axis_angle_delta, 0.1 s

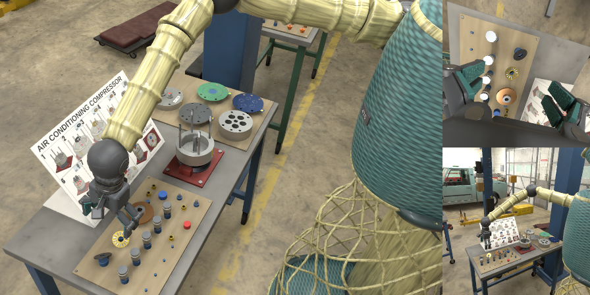R 815 175 146, 11 -1 -99, 90 -41 10, 112. Camera 570 760 991, -2 -72 -69, -100 -3 7

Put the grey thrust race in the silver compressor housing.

position: -0.6 0.9 0.0; rotation: 0.28 0.71 -0.65 4.7
